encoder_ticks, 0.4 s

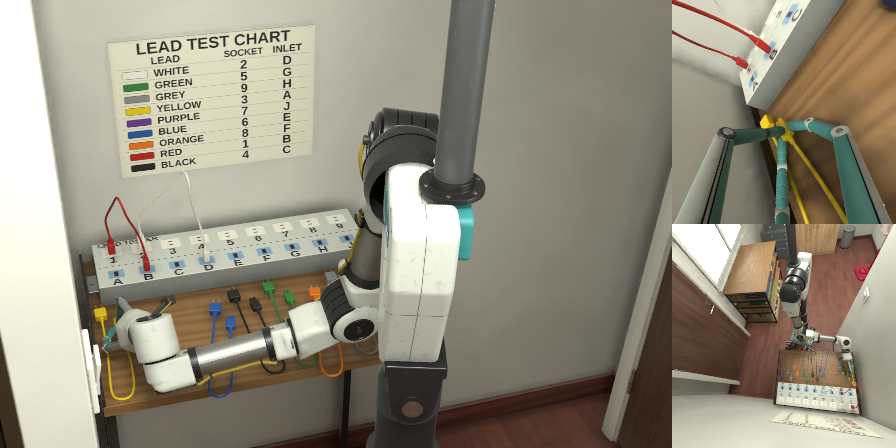R joints 6 10 -18 77 -47 -73 -89, 564 -420 837, 41 -73 -54, -27 47 -84, 9, tips 0 -4 196, 13 4 199, -14 4 199. Torso joints 519. Base. Camera 132 1085 2116, 0 -83 -56, -100 -2 3
2115,2163,1843,2930,1512,1221,1033,9,0,-4,196,13,4,199,-14,4,199,519,0,0,2048

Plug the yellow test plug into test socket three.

2018,2228,1855,3046,1551,1279,986,9,0,6,192,-12,-7,188,11,-6,188,519,0,0,2048
